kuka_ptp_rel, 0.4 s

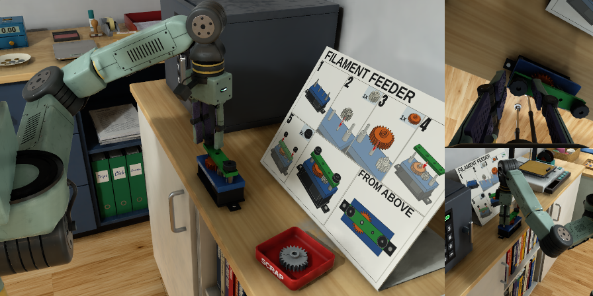R joints -87 99 61 109 71 114 124, 577 226 959, 1 0 -100, 46 -89 0, 37. Torso joints 554. Base. Camera 340 -564 1405, 27 82 -50, 95 -32 0

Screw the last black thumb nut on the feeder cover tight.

PTP_REL {A1 -1.75, A2 3.05, A3 2.08, A4 0.30, A5 -1.72, A6 -3.33, A7 -25.57}
